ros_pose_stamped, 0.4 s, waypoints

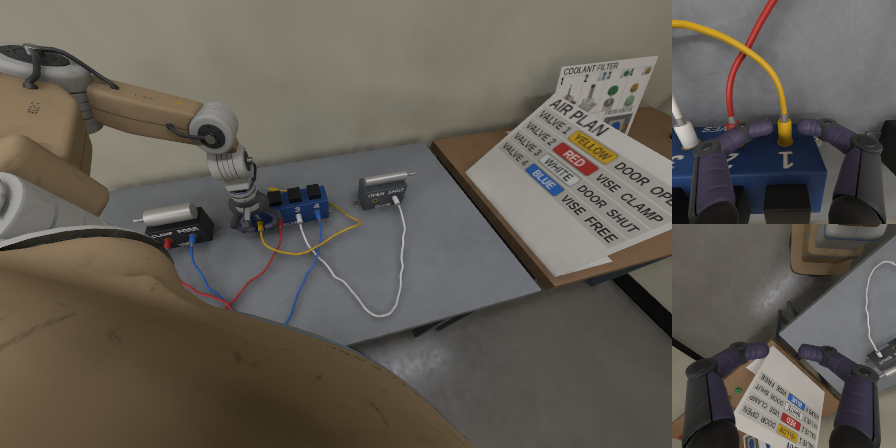R 380 -297 330, 1 0 -100, 0 100 0, 30, tips 0 -24 130, 0 23 130. L 280 408 37, -1 -1 -100, -70 71 0, 25, tips 0 22 130, 0 -19 130. Base. Head 31 54. Camera 80 39 567, 50 30 -81, 51 -86 0
right_pose: {position: {x: 0.3797, y: -0.2966, z: 0.3297}, orientation: {x: 0.001, y: 1.000, z: 0.000, w: 0.005}}
right_gripper: {position: 0.0301}
right_thumb: {thumb_x: 0.0000, thumb_y: -0.0238, thumb_z: 0.1299}
right_index: {index_x: 0.0000, index_y: 0.0229, index_z: 0.1301}
left_pose: {position: {x: 0.2799, y: 0.4076, z: 0.0366}, orientation: {x: 0.381, y: -0.925, z: 0.001, w: 0.007}}
left_gripper: {position: 0.0250}
left_thumb: {thumb_x: 0.0000, thumb_y: 0.0222, thumb_z: 0.1297}
left_index: {index_x: 0.0000, index_y: -0.0194, index_z: 0.1302}
base: {forward: 0.0000, left: 0.0000, turn_left: 0.000}
head: {pan: 0.539, tilt: 0.944}

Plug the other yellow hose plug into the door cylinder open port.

right_pose: {position: {x: 0.3796, y: -0.2969, z: 0.3297}, orientation: {x: 0.001, y: 1.000, z: 0.000, w: 0.005}}
right_thumb: {thumb_x: 0.0000, thumb_y: -0.0244, thumb_z: 0.1302}
right_index: {index_x: 0.0000, index_y: 0.0228, index_z: 0.1302}
left_pose: {position: {x: 0.2750, y: 0.4024, z: 0.0737}, orientation: {x: 0.381, y: -0.924, z: 0.001, w: 0.007}}
left_gripper: {position: 0.0299}
left_thumb: {thumb_x: 0.0000, thumb_y: 0.0243, thumb_z: 0.1298}
left_index: {index_x: 0.0000, index_y: -0.0230, index_z: 0.1302}
base: {forward: 0.0001, left: 0.0001, turn_left: 0.000}
